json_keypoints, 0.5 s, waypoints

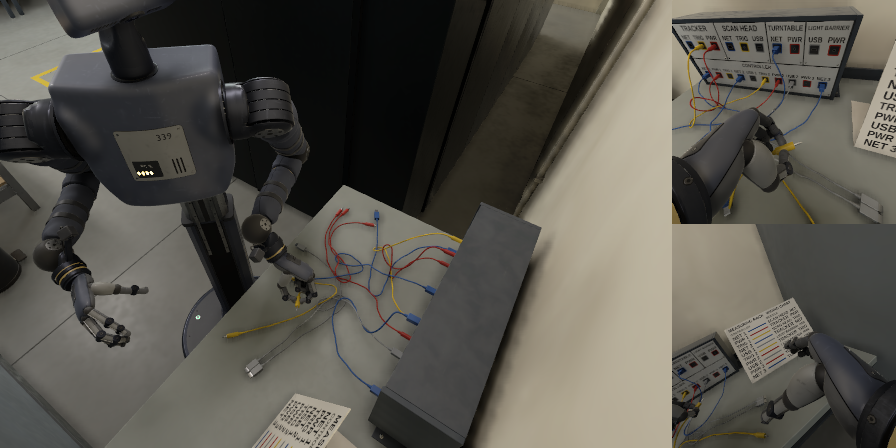R 314 -116 242, 22 86 -46, 97 -14 20, 96, tips 15 -12 123, 21 106 124, 4 106 125, -13 107 122, -28 104 102. L 305 236 119, 52 -13 -84, -23 -97 1, 0, tips 16 -36 106, 18 -55 109, 7 -45 63, -10 -43 56, -22 -42 51. Base. Camera 749 209 979, -62 16 -77, 22 98 3
{"right": {"points": [288.4, -218.9, 297.0, 258.2, -107.5, 230.4, 370.8, -123.7, 253.3], "thumb": [15.0, -12.1, 123.0], "index": [21.1, 105.7, 124.2], "middle": [4.0, 106.4, 125.3], "ring": [-12.5, 106.8, 121.6], "little": [-28.2, 104.4, 102.2]}, "left": {"points": [242.0, 251.3, 220.7, 302.2, 226.3, 119.4, 306.8, 245.8, 119.3], "thumb": [16.2, -35.7, 106.3], "index": [18.5, -55.5, 108.7], "middle": [6.6, -45.0, 62.6], "ring": [-10.2, -43.2, 56.0], "little": [-22.0, -41.9, 51.2]}, "base": [0.0, 0.0, 0.000]}

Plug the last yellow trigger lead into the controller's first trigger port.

{"right": {"points": [288.7, -219.0, 296.9, 258.5, -107.6, 230.3, 371.1, -123.8, 253.2], "thumb": [14.9, -12.0, 123.1], "index": [21.1, 105.6, 124.3], "middle": [3.9, 106.3, 125.3], "ring": [-12.6, 106.7, 121.6], "little": [-28.2, 104.3, 102.2]}, "left": {"points": [214.4, 332.1, 225.2, 277.9, 343.2, 123.5, 271.4, 362.2, 123.5], "thumb": [20.5, -59.8, 89.8], "index": [24.6, -32.4, 89.7], "middle": [6.6, -44.2, 63.2], "ring": [-10.7, -43.0, 55.5], "little": [-21.5, -41.8, 51.2]}, "base": [0.0, 0.0, -0.001]}
